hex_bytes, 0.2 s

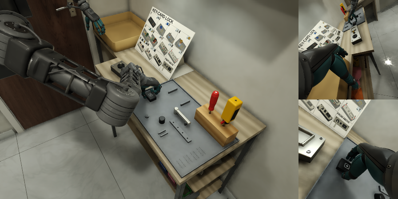R 2 750 787, 3 100 1, 85 -3 52, 51, tips 15 14 125, 24 80 126, 7 80 126, -10 40 66. L -362 634 1264, 0 100 0, -84 0 54, 96, tips 15 12 123, 21 -106 124, 4 -106 125, -13 -107 122. Base. Camera 783, 0 71 71, 100 1 0

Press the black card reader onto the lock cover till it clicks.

8047FE81A800800800783800800800800800800800800800800800800800800800800800800000800800800800800800800800800800800800800800800
